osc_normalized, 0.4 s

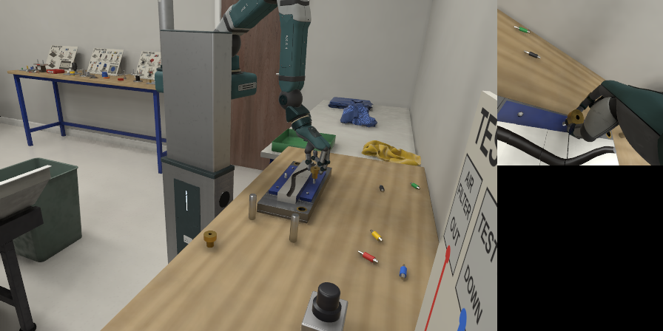R -11 -434 91, 0 0 -100, -20 -98 0, 15, tips 15 26 124, 15 66 125, 7 45 63. Base. Camera -973 -834 490, 77 53 -36, 58 -82 4

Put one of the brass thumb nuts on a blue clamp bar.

[0.003, 0.003, -0.022, 0.000, 0.000, 0.000, 0.99, 0.000, 0.000, 0.000, 0.000, 0.000, 0.000, 0.000, 0.000, 0.000, 0.000, 0.000, 0.000]
